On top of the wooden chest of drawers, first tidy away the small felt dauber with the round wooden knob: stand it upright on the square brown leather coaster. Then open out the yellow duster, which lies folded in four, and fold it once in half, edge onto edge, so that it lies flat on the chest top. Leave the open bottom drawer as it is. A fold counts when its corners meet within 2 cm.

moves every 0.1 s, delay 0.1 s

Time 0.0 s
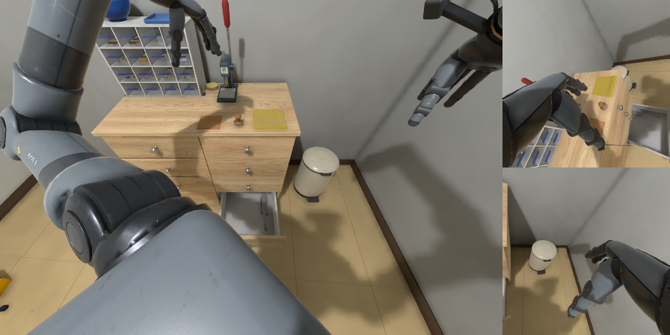C550 R590546327500600499570501571096t517487622i529606624m506607625r482607621e610521232 L469537372500600499430500429096t517513622i529394623m506393625r482393621e404551312

hold
L500501501
L500504504499498500500
L500510510499495499500e501505501
L500517516498492499500e504510505
R500500500 L501523522498489499500e505513506
L502529526498487499500e506514507
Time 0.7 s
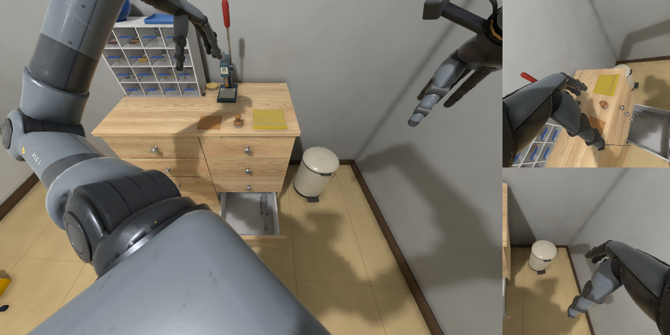C550 R590547327500600499570501571096t517487622i529606624m506607625r482607621e610521232 L469544379501600497439498421096t517513622i529394623m506393625r482393621e406555313

L504535528498485499500e507518507
L507540529498485499500e509520508
L511542529499485500500e511520509
L515544526500486501500e512521509
L519543523501488501500e513521509
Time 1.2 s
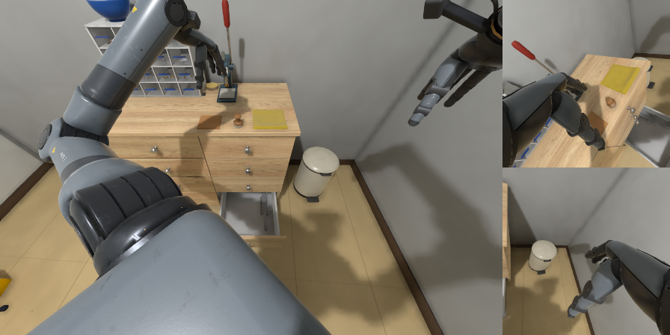C550 R590547327500600499570501571096t517487622i529606624m506607625r482607621e610521232 L473565394503600494463495407096t517513622i529394623m506393625r482393621e411565318

L522541519502490501500e514520509
L523537515503492501500e514517509
L523532511503494501500e513515508
L522526508503495501500e512513507
L519520505503497501500e510510505
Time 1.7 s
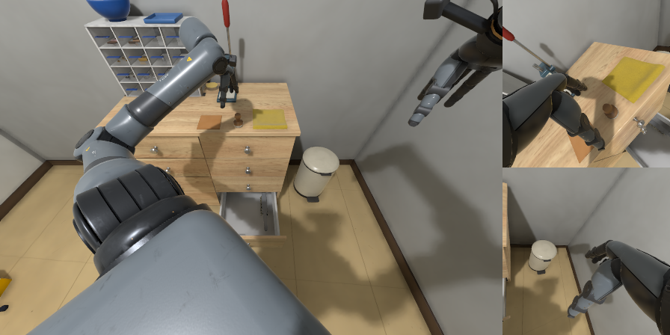C550 R590546327500600499570501571096t517487622i529606624m506607625r482607621e610521232 L484583402501600497475497403096t517513622i529394623m506393625r482393621e418573323

L514514503503498501500e507507503
L507507501
L502503500
hold
L500500500
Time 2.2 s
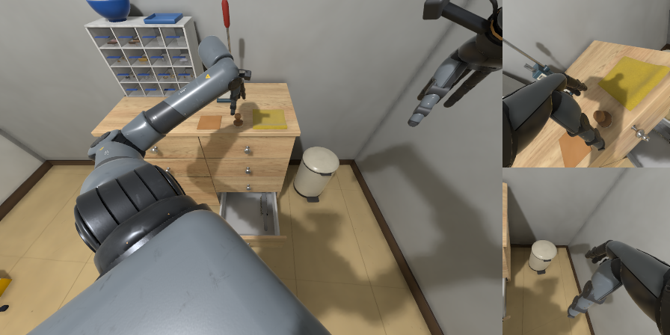C550 R590546327500600499570501571096t517487622i529606624m506607625r482607621e610521232 L489588403500600500478500402096t517513622i529394623m506393625r482393621e420575324

hold
L500502500t500497501i500503501m500503500r500503500
L500510500t500492502i499508501m500509500r501509500
L499520501t500489501i499511501m500512500r501512500
L499526501t500489501i499512500m500512500r501512500
L499527501t500488500i499511500m500512500r501512500
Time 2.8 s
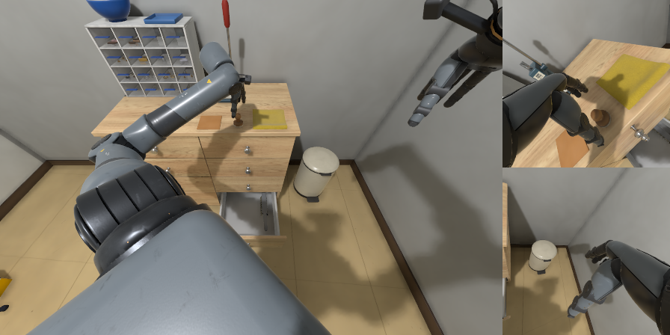C550 R590546327500600499570501571096t517487622i529606624m506607625r482607621e610521232 L489596404500600500478500402080t517502624i528406625m506404625r483405621e419578322

L500524500t500488500i499512500m500512500r501512500
L500518500500500499500t500489500i499512500m500512500r501512500
L500510499t500498500i500501500m500502500r500505500
Lt500491500i500504500m500502500r500505500
Lt500499500i500503500m500503500
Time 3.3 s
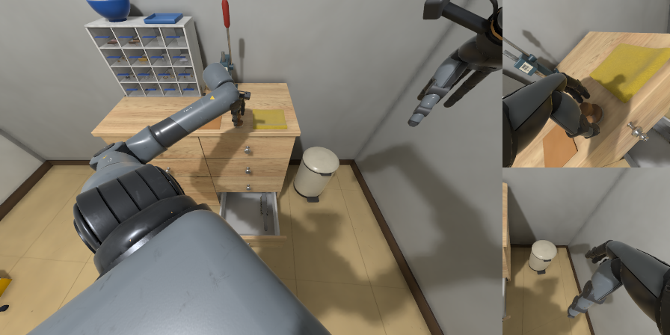C550 R590546327500600499570501571096t517487622i529606624m506607625r482607621e610521232 L488604404501600500478500402057t517491624i527417625m506416625r484418621e419581319

Lt500497500m500505500
Lt500497500m500502500
Lt500490499i500505499m500502499r500504500
Lt500497500i500504500m500504500r500504500
Lt500496500i500505500m500505500r500505500
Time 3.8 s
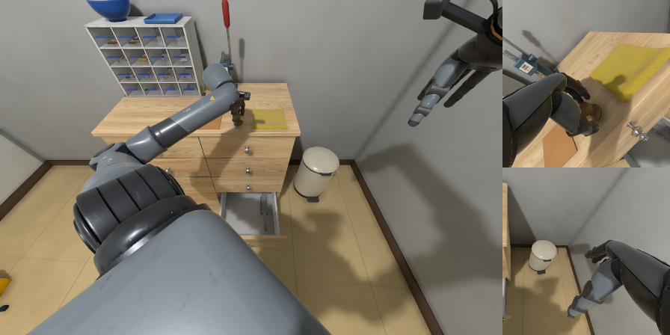C550 R590546327500600499570501571096t517487622i529606624m506607625r482607621e610521232 L488604404501600500478500402042t517481623i526424624m506421624r485423621e419581319

Lt500497500i500504500r500505500
Li500505500m500505500r500505500
Lt500496500i500505500m500505500r500505500
Lt500496500i500504500m500505500r500505500
Lt500496500i500504500m500505500r500505500
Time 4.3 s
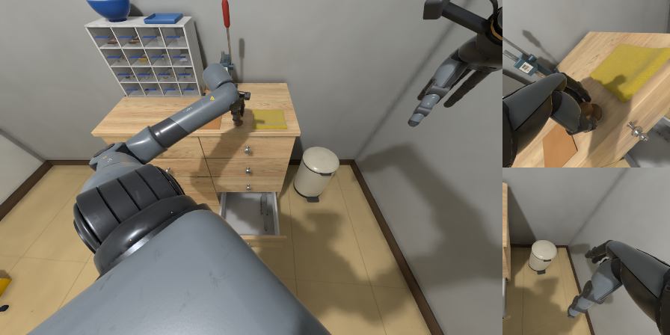C550 R590546327500600499570501571096t517487622i529606624m506607625r482607621e610521232 L488604404501600500478500402033t517478624i526430625m506428624r485430621e419581319

Lt500496500i500504500m500505500r500505500
Lt500496500i500504500m500505500r500505500
Lt500496500i500504500m500505500r500505500
Lt500496500i500505500m500505500r500505500
Lt500496500m500505500r500505500
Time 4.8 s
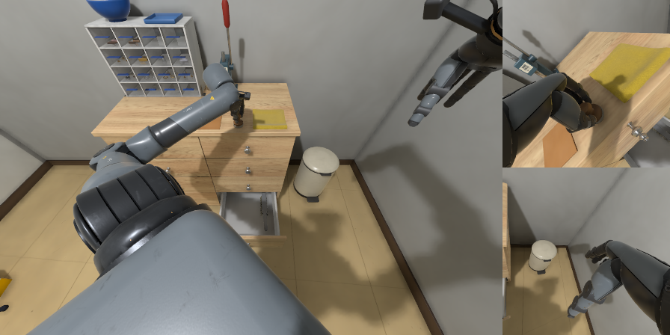C550 R590546327500600499570501571096t517487622i529606624m506607625r482607621e610521232 L488604404501600500478500402021t517473624i525435625m506435625r486437621e419581319

Lt500501500i500505500m500500499r500505500
Li500505500m500499500r500505500
Li500505500m500498500r500505500
Li499505500r500506500
Li499506500
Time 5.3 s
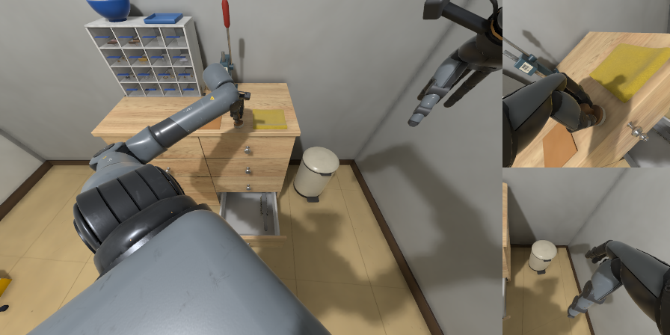C550 R590546327500600499570501571096t517487622i529606624m506607625r482607621e610521232 L488604404501600500478500402018t517474624i524443625m506436624r487445621e419581319

Lt500499500i499506500
Lt500494499i500502499m500501500r500499500
Lt500496500i500503499r500501500
Lt500493500m500505500
Lt499500500
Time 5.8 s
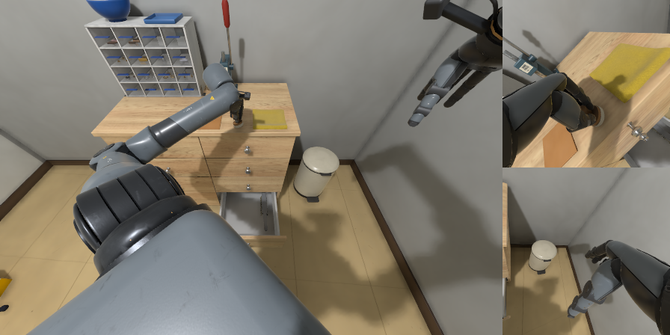C550 R590546327500600499570501571096t517487622i529606624m506607625r482607621e610521232 L488604404501600500478500402010t517470624i524448624m506437625r487448621e419581319

Lt500501500m500505500
Lt500496499i500501500m500500499
Lt501492498i500502499m500500499
L500495500
L500486500t500495499
